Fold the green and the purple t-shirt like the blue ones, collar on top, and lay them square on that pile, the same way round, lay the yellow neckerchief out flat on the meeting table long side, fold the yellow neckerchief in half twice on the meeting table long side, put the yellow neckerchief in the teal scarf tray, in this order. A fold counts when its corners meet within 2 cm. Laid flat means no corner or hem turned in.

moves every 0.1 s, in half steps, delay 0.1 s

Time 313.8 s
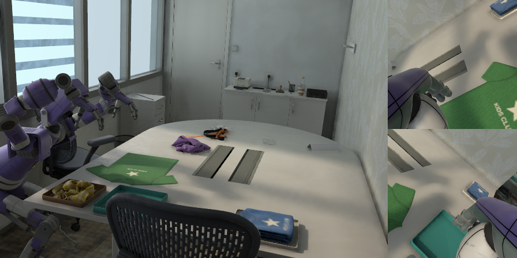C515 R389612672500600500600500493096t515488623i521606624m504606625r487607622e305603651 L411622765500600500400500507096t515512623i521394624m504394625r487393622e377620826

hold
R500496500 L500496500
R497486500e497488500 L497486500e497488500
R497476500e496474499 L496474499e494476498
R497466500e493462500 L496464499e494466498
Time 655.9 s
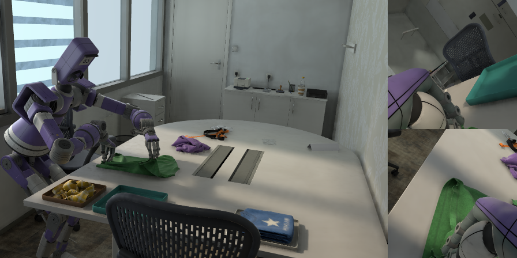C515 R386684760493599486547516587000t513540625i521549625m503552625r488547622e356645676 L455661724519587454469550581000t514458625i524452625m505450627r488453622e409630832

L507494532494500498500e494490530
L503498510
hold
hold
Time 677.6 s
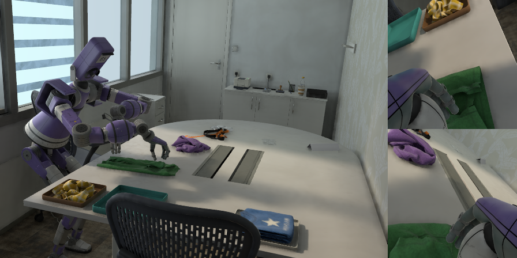C515 R461673754508600505583491555031t515524624i521570625m504570625r488570622e370635710 L395675780498598521487479597031t515476624i521431625m504430625r487430622e424625863

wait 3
L500500497
hold
L500500500
hold
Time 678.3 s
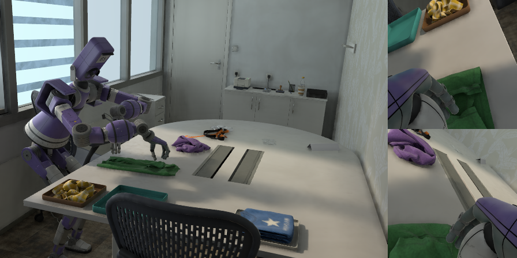C515 R461673754508600505583491555031t515524624i521570625m504570625r488570622e370635710 L395675779498598521487479597031t515476624i521431625m504430625r487430622e424625862

hold
R480492503498500503500t500503500i499499500m500499500 L506496516500496500500t500499500i500501500m500501500
R457482509497502505500t500508498i499496499m500498499 L512492535502492501500
R438476515497504508500t500501500i500499500m500499500 L516486550502486501500
R423474519495504511500 L519484560502484501500
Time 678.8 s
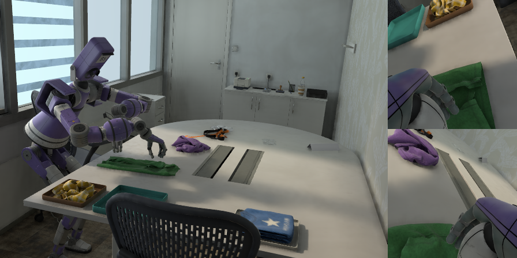C515 R455670755505600503584494554024t515529623i521567625m504568625r488570622e368634708 L396673785496598521483479596029t515476624i521431625m504431625r487430622e423624866

R420476519495504511500t500496501 L519486560504482501500e491478562
R418480518495506511500 L520486555504482501500
R416486519495506511500 L519490545503482500500
R417490520495504511500 L516494536502482501500
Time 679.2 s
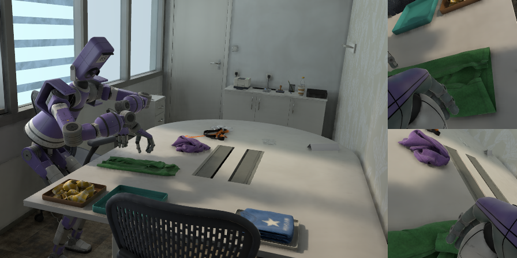C515 R437666759498600499586502551028t515525624i521568625m504569625r488570622e361632702 L400670797493597522470477593029t515475624i521432625m504431625r487430622e421620880

R415496523494504513500e482490485 L514496529502484501500
R415502526494506513500e485490487 L513500524502488501500
R419508528494506513500 L513502519502488501500
R420514529494504513500 L512502518500486500500
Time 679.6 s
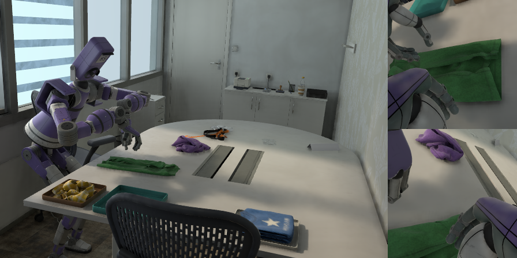C515 R418665764490599494588511547029t515525624i521568625m504569625r488570622e356631698 L404670803489597522460476588029t515475624i521432625m504431625r487430622e418619887

R419520531495504514500 L511504515501486498500
R422522531495504514500 L510504510501488498500
R434520527495504511500 L508504506500490500500
R455514522496502509500 L506504502500492500500
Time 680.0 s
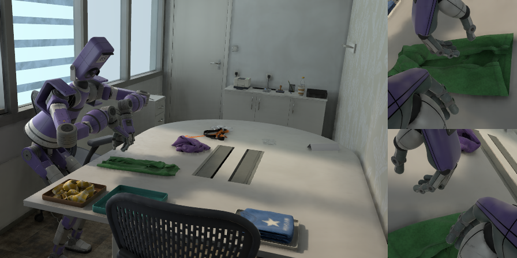C515 R401669771481598491588521543029t515525624i521568625m504569625r488570622e355633699 L406670806488597521451476584029t515475624i521432625m504431625r487430622e417619890

R476508513
R493502503499500502500 L500502500
hold
hold
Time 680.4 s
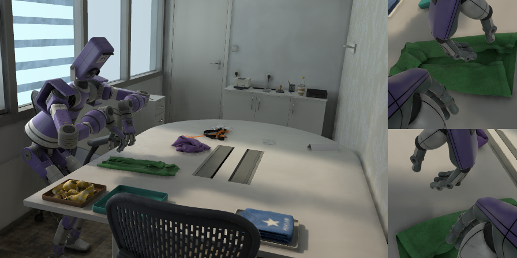C515 R396671773478597489587524542029t515525624i521568625m504569625r488570622e356635700 L406671806487597521449476582029t515475624i521432625m504431625r487430622e417620891

B500499500
B498495500
B495488499
B492480499
B490474499
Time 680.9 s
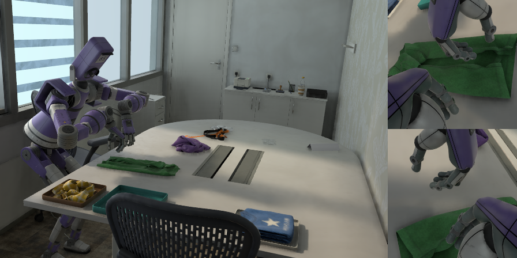C515 R396671772478597489587525542029t515525624i521568625m504569625r488570622e355635698 L406671805487597521449476583029t515475624i521432625m504431625r487430622e415620889

B489471499
B489471499
B490474499
B492480499
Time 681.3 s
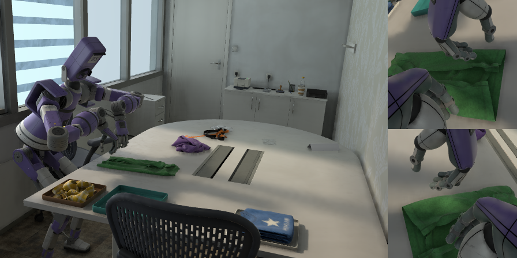C515 R387671760478597489587525542029t515525624i521568625m504569625r488570622e346635688 L397671793487597521449476583029t515475624i521432625m504431625r487430622e407620878

B495487499
hold
hold
hold
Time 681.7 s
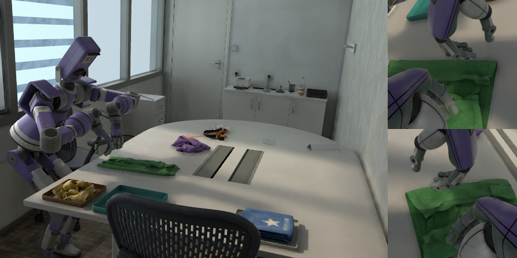C515 R382671754478597489588524542029t515525624i521568625m504569625r488570622e342635682 L392671788488597521450476583029t515475624i521432625m504431625r487430622e404620872

hold
hold
L500500500
R502500501
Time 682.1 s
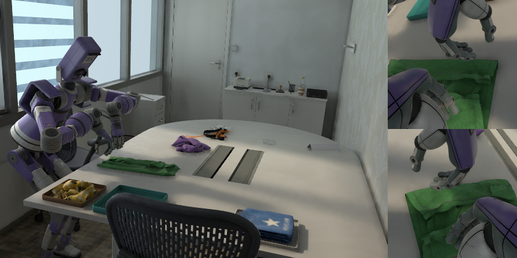C515 R383671755478597489588525542029t515525624i521568625m504569625r488570622e342635683 L393671788487597521450476583029t515475624i521432625m504431625r487430622e404620873

hold
hold
R500502500 L500502500
R497508498501500498500 L494508501498500499500
R492518497502500497500 L487518501497500498500
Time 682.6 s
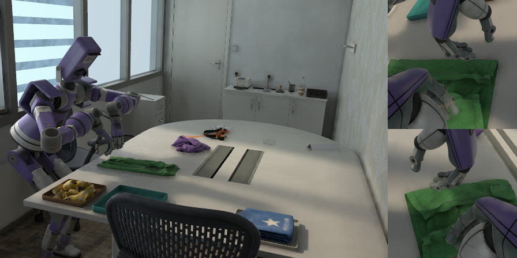C515 R383671755478597489588525542029t515525624i521568625m504569625r488570622e342635683 L393671788487597521450476583029t515475624i521432625m504431625r487430622e404620873

R491528496503500495500 L483528500495500497500
R491536496502498494500 L483534500495498497500
R492540497503498492500 L484538501495498497500
R497538498506500492500 L489540502493500495500
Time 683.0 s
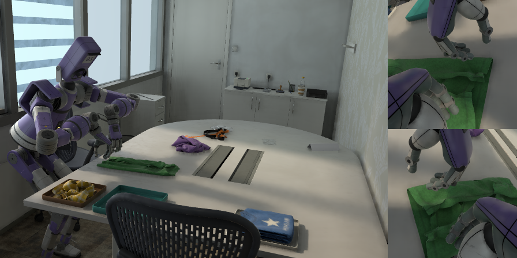C515 R381675754481598491588521542029t515525624i521568625m504569625r488570622e337637681 L390676788489598518449479583029t515475624i521432625m504431625r487430622e402624874

R497540498506500487500 L495542504487500494500
R497540498508500481500 L498540503483500490500
R497534498510500483500 L500534503484500488500
R497524498506500487500 L499524502489500492500
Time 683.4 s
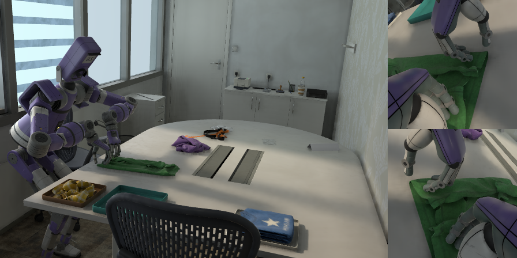C515 R381684754489599495589512543029t515525624i521568625m504569625r488570622e327641679 L389685788493599511448487584029t515475624i521432625m504431625r487430622e397630879

R498514499503500492500 L499514502493500495500
R498506499
Li500499500
Ri500501500 Lm501499501
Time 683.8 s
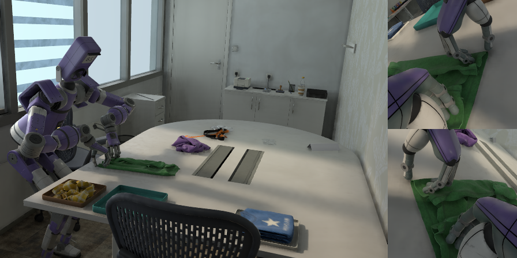C515 R381688754498600499590503544028t515525624i521568625m504568625r488570622e322641678 L389688788499600503447497585028t515475624i521432625m504432624r487430622e394633882

Rt500503500i500499500m500498500r500496500 Lt500497500i500502500m500501501r500503500
Rt500505500i500496500m500496500r500494500 Lt500495500i500504500m500503501r500506500
Rm500496500r500494500 Lm500503501
Rt500504500i500497500m500496500r500494500 Lt500496500i500504500m500504501r500506500
Rt500504500i500497500m500496500r500494500 Lt499496500i500504500m500504501r500506500
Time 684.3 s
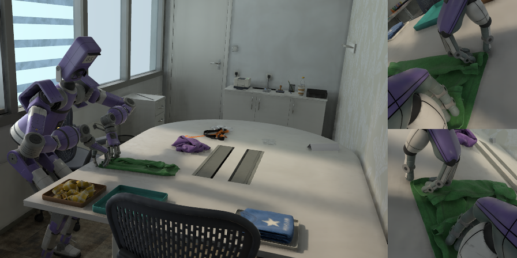C515 R381688754498600499590502544021t515529624i521565625m504565625r488564622e322641678 L389688788499600503447497585021t516471624i521435625m504435625r487435622e394633882

Rt500504500i500497500m500496500r500494500 Lt499496500i500504500m500504501r500506500
Rt500504500i500497501m500496501r500494500 Lt500496500i500504500m500504501r500506500
Rt500504500i500497501m500496501r500494500 Lt500495500i500504500m500504501r500506500
Rt500504500i500496500m500495500r500494499 Lt500495500i500504500m500504500r500506500
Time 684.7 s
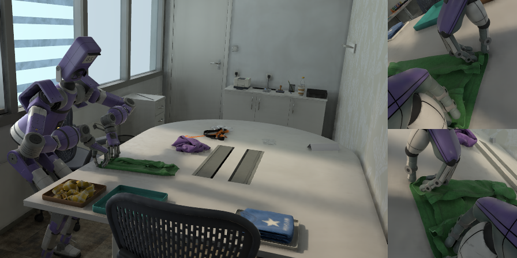C515 R381688754498600499590502544012t515534624i521561625m504560625r488557622e322641678 L389688788499600503447497585011t515467624i521440625m504442625r487443622e394633882

Rt500504500i500494500m500494500r500494499 Lt500495500i500504500m500504500r500506500
Rt500505500i500494500m500495500r500494500 Lt500495500i500504500m500504501r500506499
Rt500505500i500494500m500495500 Lt500495500i500505500m500503501r500505499
Rt500506500i500493500m500494500 Lt500494500i500505500m500504501
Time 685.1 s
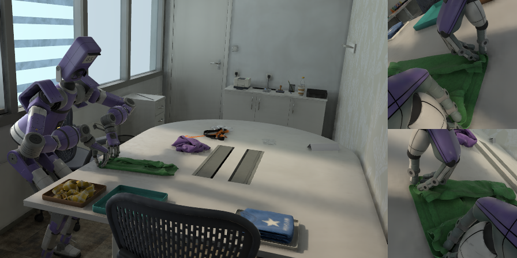C515 R381688754498600499590502544004t515537625i521557626m504555626r487550621e322641678 L389688788499600503447497585001t515462625i521444625m504447624r487449622e394633882

Rt500508499i500498499m500494499 Lt500493499i500506499m500504500
Rt500506498i499495498m500498499 Lt500492499i500507498m499500500
Rt501515495i499491497m500496498 Lt501489497i499506498m500502499
R502498497499500504500t502524491i499487495m501493496 L504498501502500504500t502482493i499509497m501505498
